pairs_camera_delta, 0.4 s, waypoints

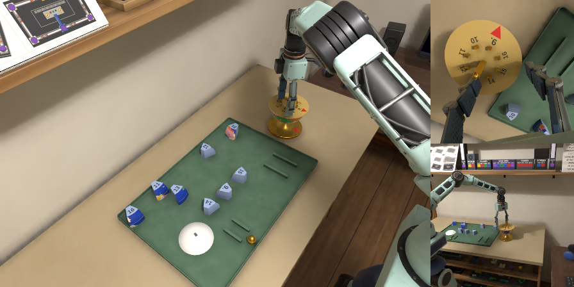R 240 -141 1029, 3 69 72, 12 71 -69, 82. Base. Camera 791, -3 -70 -72

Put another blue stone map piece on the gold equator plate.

position x=-86 y=+78 z=-79 rotation rx=+0.0 ry=+6.8 rz=+6.4 | base forward=+0 left=+0 turn_left=+0.0
